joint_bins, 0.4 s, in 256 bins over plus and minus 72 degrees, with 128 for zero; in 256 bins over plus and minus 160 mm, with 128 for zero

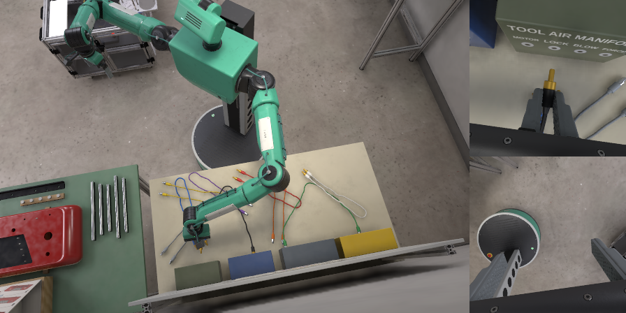R joints 48 89 -15 129 -69 115 -136, 348 -434 375, 0 0 -100, 0 -100 0, 110. L joints 96 40 -118 82 71 -65 90, 737 344 112, 33 27 -91, 64 -77 0, 14. Torso joints 674. Base. Camera 729 568 1546, -28 -21 -94, -53 84 -3

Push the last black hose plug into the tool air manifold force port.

127 129 128 128 128 127 128 255 120 109 132 104 132 127 127 0 130 128 128 128
